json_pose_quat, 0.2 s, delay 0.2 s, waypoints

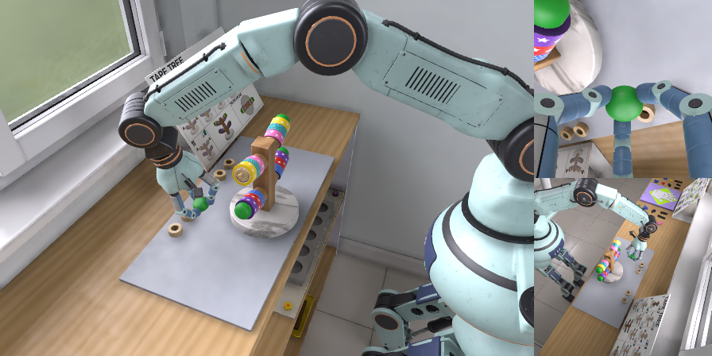R 542 139 110, -18 -27 -95, 85 44 -29, 27, tips 0 -20 145, 19 11 146, -20 11 146. Base. Camera 147 674 708, 31 -71 -63, -92 -40 -1
{"arm": {"position": [0.542, 0.139, 0.110], "rotation": [0.008, -0.504, -0.847, 0.165], "gripper": 0.027, "thumb": [0.000, -0.020, 0.145], "index": [0.019, 0.011, 0.146], "middle": [-0.020, 0.011, 0.146]}, "base": [0.000, 0.000, 0.000]}

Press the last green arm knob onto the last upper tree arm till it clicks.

{"arm": {"position": [0.530, 0.151, 0.130], "rotation": [0.013, -0.451, -0.863, 0.229], "gripper": 0.014, "thumb": [0.000, 0.010, 0.127], "index": [-0.018, -0.010, 0.117], "middle": [0.018, -0.009, 0.116]}}
